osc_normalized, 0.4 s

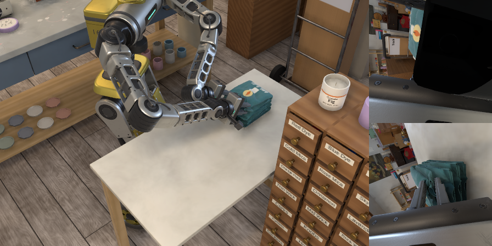R 496 -68 84, 46 73 -50, -29 -41 -86, 20. L 419 -17 82, 53 68 -51, -29 -41 -86, 20. Base. Camera 643 -1244 1139, -23 68 -70, 95 30 -2

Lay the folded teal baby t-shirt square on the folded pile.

[-0.023, -0.057, 0.005, -0.029, 0.023, 0.000, 0.62, -0.051, -0.034, -0.003, -0.030, 0.019, 0.002, 0.62, 0.000, 0.000, 0.000]
